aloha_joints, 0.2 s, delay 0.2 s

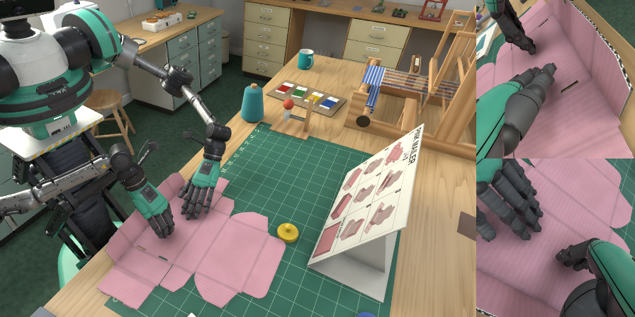R joints 49 27 -59 102 36 -90 55, 457 -43 913, -27 -1 -96, 96 6 -27, 96, tips 15 -10 122, 21 106 124, 4 106 125, -13 107 122, -28 104 102. L joints 46 39 -53 82 86 -63 -55, 497 124 868, 1 -3 -100, -18 98 -3, 30, tips 55 -104 74, 27 -143 97, 4 -153 102, -17 -145 97, -39 -121 88. Torso joints 329. Base. Camera 949 -414 1615, -39 66 -64, 85 53 3
[0.799, 0.684, -0.925, 1.438, 1.504, -1.105, -0.967, 0.31, 0.055, -0.104, 0.074, 0.027, -0.143, 0.097, 0.004, -0.153, 0.102, -0.017, -0.145, 0.097, -0.039, -0.121, 0.088, 0.849, 0.474, -1.037, 1.786, 0.621, -1.574, 0.957, 1.00, 0.015, -0.010, 0.122, 0.021, 0.106, 0.124, 0.004, 0.106, 0.125, -0.013, 0.107, 0.122, -0.028, 0.104, 0.102, 0.329, 0.000, 0.000, 0.000]

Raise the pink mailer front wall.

[0.812, 0.671, -0.942, 1.421, 1.487, -1.123, -0.963, 0.28, 0.055, -0.104, 0.074, 0.027, -0.144, 0.097, 0.009, -0.147, 0.108, -0.017, -0.145, 0.097, -0.039, -0.120, 0.088, 0.851, 0.467, -1.038, 1.765, 0.627, -1.572, 0.951, 1.00, 0.016, -0.008, 0.123, 0.021, 0.106, 0.124, 0.004, 0.111, 0.125, -0.013, 0.107, 0.122, -0.028, 0.104, 0.102, 0.328, 0.000, 0.000, 0.000]
